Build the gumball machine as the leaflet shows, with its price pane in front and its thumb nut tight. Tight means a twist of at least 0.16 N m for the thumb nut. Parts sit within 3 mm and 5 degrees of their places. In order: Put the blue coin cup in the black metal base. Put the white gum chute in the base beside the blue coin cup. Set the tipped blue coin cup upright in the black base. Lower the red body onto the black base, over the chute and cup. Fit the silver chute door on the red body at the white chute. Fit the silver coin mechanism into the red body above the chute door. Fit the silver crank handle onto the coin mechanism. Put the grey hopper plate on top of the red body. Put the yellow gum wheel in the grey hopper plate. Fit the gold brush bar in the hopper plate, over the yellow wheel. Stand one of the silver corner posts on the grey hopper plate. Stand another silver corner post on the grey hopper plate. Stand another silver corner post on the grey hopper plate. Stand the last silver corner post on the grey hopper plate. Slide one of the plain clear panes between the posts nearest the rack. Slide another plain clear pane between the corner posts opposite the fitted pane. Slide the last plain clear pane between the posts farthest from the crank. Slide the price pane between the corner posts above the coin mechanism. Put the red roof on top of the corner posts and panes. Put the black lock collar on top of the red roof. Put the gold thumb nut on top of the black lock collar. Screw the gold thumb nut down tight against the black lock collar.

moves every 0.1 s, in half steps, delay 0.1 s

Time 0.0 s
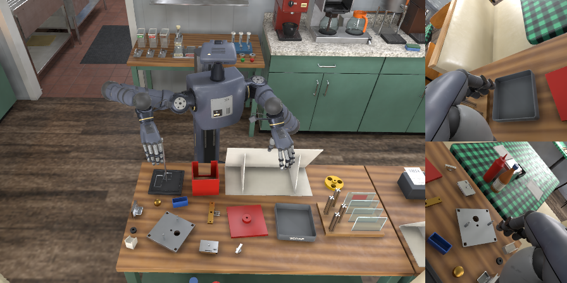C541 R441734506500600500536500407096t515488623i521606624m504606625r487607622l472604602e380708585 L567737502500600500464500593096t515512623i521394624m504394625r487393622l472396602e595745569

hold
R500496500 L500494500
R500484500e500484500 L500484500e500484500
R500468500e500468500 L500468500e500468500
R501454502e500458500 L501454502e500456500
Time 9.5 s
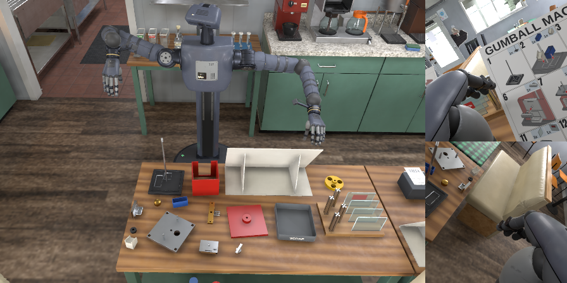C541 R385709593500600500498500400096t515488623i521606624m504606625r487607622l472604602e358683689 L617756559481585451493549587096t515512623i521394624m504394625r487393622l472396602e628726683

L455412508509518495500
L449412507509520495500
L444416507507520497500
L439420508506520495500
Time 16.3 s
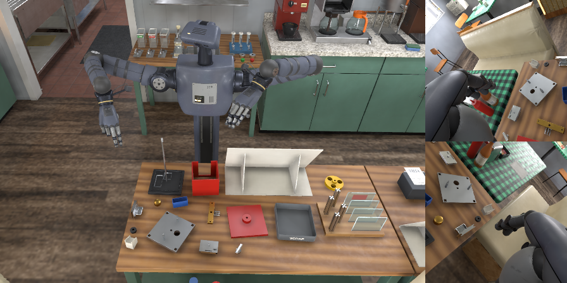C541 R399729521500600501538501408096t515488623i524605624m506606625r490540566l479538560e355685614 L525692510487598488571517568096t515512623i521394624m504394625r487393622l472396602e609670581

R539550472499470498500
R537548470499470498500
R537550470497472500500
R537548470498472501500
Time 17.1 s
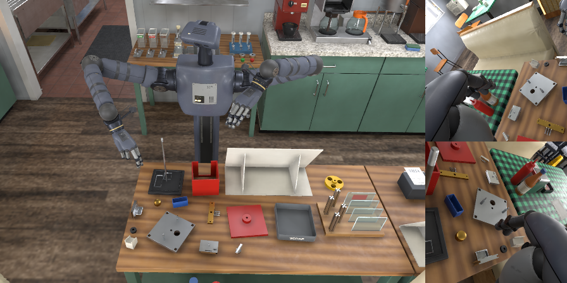C541 R413748510500600500570500429096t515488623i524605624m506606625r490540566l479538560e360682595 L525692510487598488571517568096t515512623i521394624m504394625r487393622l472396602e609670581

hold
hold
R507504492500492500500
R516508482500484500500
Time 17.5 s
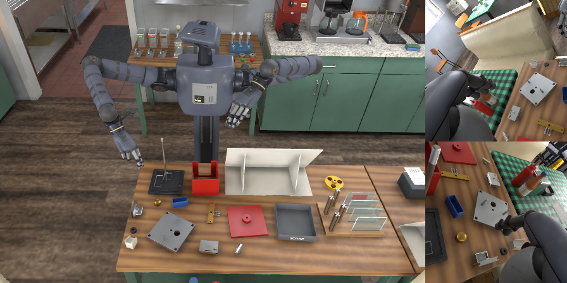C541 R413748510500600500570500429096t515488623i524605624m506606625r490540566l479538560e360682594 L525692510487598488571518568096t515512623i521394624m504394625r487393622l472396602e609670581

R529512472500478500500
R539518466500472500500
R545524464500468500500
R547528465500466500500
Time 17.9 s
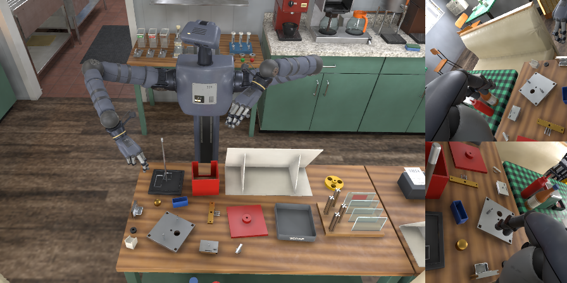C541 R420751503500600500583500444096t515488623i524605624m506606625r490540566l479538560e365683581 L525692510487598488571517568096t515512623i521394624m504394625r487393622l472396602e609670581

R547530470499466498500
R547528475499468498500
R548526480500468500500
R552526482500468500500
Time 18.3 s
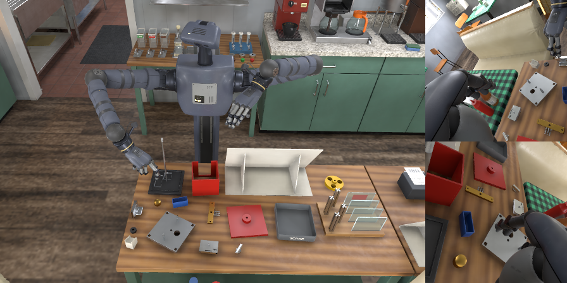C541 R431757497500600500594500467096t515488623i524605624m506606625r490540566l479538560e372688567 L525692510487598488571517568096t515512623i521394624m504394625r487393622l472396602e609670581

R556530486500468500500e544512447
R557534491499468498500e556494448
R558538492499468498500e570484447
R546530494498474501500e563486457
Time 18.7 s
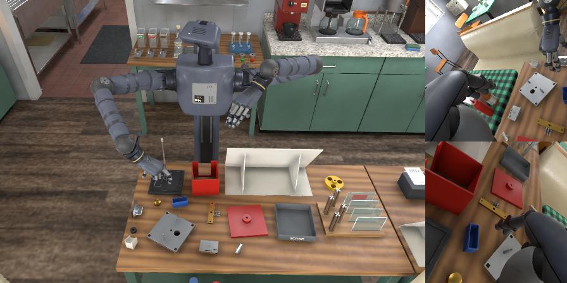C541 R443765494500600500600500491096t515488623i524605624m506606625r490540566l479538560e385687555 L525692510487598488571517568096t515512623i521394624m504394625r487393622l472396602e609670581

R523514497
hold
R497500503
R498500501
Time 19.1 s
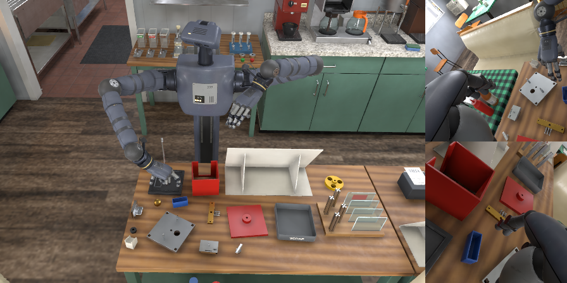C541 R448768493500600500600500500096t515488623i524605624m506606625r490540566l479538560e389687553 L525692510487598488571518568096t515512623i521394624m504394625r487393622l472396602e609670581

R498500501
R483496511502506499500
R460490524500512500500e452500536
R431486542500518500500e425504563
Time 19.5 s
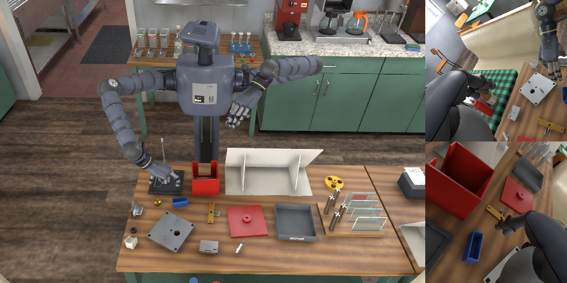C541 R445767495500600500600500496096t515488623i524605624m506606625r490540566l479538560e384687556 L526693510487598488571518568096t515512623i521394624m504394625r487393622l472396602e609670581

R413480552499524498500
R410478554500526500500
R414478553500526500500
R416478552500526500500
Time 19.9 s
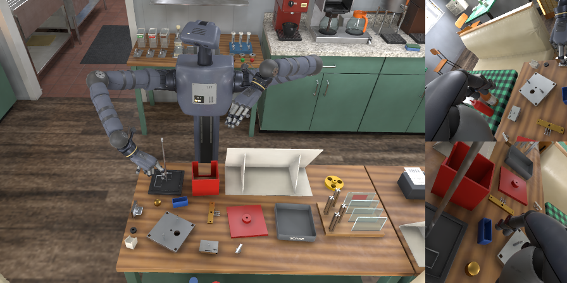C541 R427763506500600499598500478096t515488623i524605624m506606625r490540566l479538560e367685576 L525692510487598488571517568096t515512623i521394624m504394625r487393622l472396602e608670581

R413480552503526500500
R411482549503526500500
R409484547501528502500
R409482550501528502500
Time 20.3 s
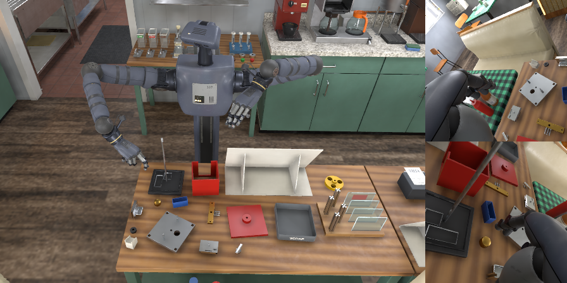C541 R408759517501600499591499459096t515488623i524605624m506606625r490540566l479538560e356691599 L525692510487598488571518568096t515512623i521394624m504394625r487393622l472396602e609670581

R413482552503526500500
R430486543503520500500
R451492532501514502500
R474496516
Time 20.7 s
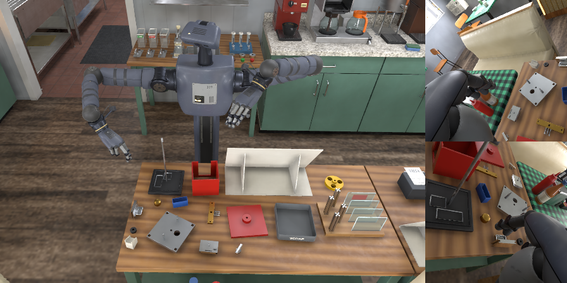C541 R391755527502600499583498444096t515488623i524605624m506606625r490540566l479538560e351716616 L525692511487598488571518568096t515512623i521394624m504394625r487393622l472396602e609670581

R491498505503502503500e501518502
hold
hold
hold
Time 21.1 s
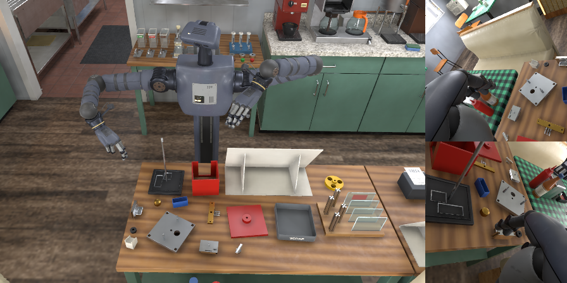C541 R389755528500600499581499442096t515488623i524605624m506606625r490540566l479538560e351718616 L525692510487598488571518568096t515512623i521394624m504394625r487393622l472396602e609670581

hold
R499502498
R500502497502500499500e500504497
R500502497
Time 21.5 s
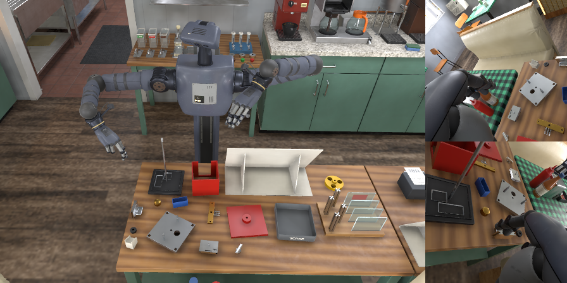C541 R389755528500600500581500442096t515488623i524605624m506606625r490540566l479538560e351718616 L525692510487598488571517568096t515512623i521394624m504394625r487393622l472396602e609670581

R502504496499500498500e500508497
R503508495500498497500e501514494
R505506493500498497500
R507506492499498496500e502510490
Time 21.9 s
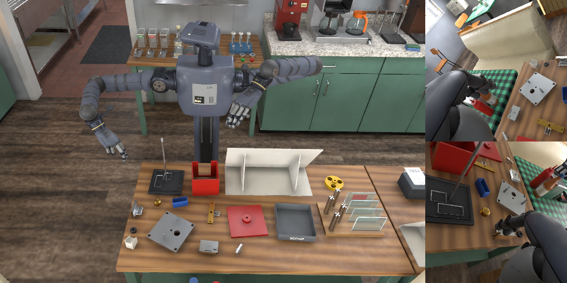C541 R390756527502600500582498443096t515488623i524605624m506606625r490540566l479538560e351719615 L525692510487598488571518568096t515512623i521394624m504394625r487393622l472396602e608670581

R508508491
R510508487499496498500e503512485
R513508487500494497500e502508483
R514506486500494497500e502506480
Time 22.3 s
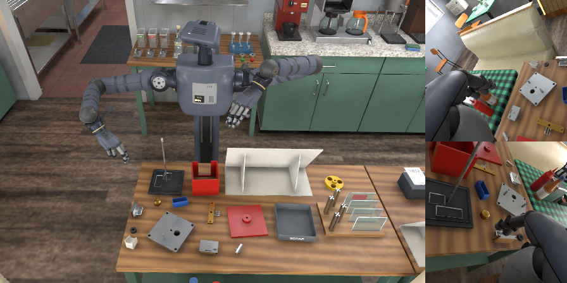C541 R392758525504600500583496445096t515488623i524605624m506606625r490540566l479538560e352722611 L525692510487598488571517568096t515512623i521394624m504394625r487393622l472396602e609670581

R514506486499494498500e502506480
R514504486500494500500e504502479
R514502486500494500500e502502478
R516502485498494501500e502498478
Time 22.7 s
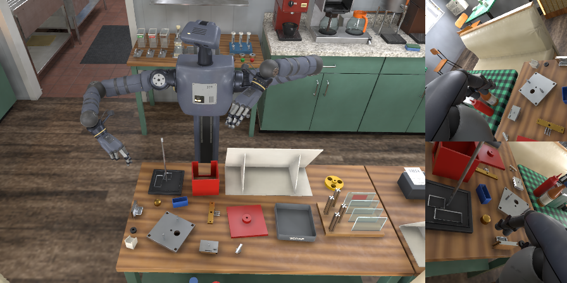C541 R395759522505600500586496449096t515488623i524605624m506606625r490540566l479538560e352723606 L525692510487598488571518568096t515512623i521394624m504394625r487393622l472396602e609670581

R514502486500494503500e502498478
R513498484500494503500e502492478
R512498486500494503500e504492479
R510498490500494503500
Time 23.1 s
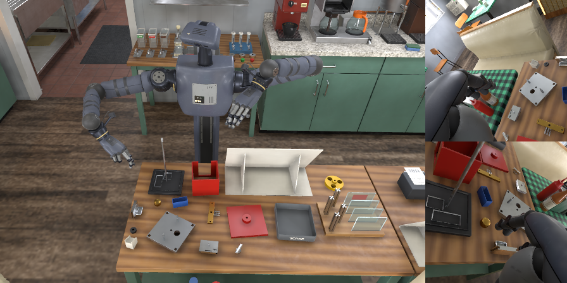C541 R398759518503600500588497453096t515488623i524605624m506606625r490540566l479538560e353722601 L525692510487598488571518568096t515512623i521394624m504394625r487393622l472396602e608670581

R508498491500496503500e502490486
R505498491500496503500
R502496493e501492492
R503498495500498503500
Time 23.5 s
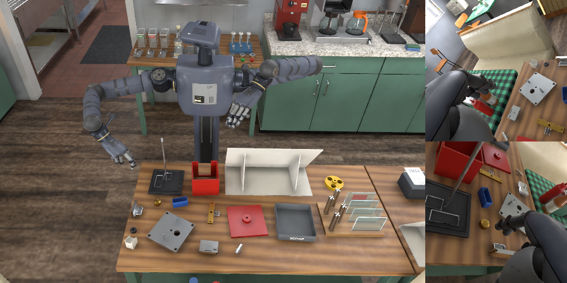C541 R399759516501600500590499456096t515488623i524605624m506606625r490540566l479538560e353720598 L525692510487598488571518568096t515512623i521394624m504394625r487393622l472396602e608670581

hold
hold
hold
R517502489500494500500
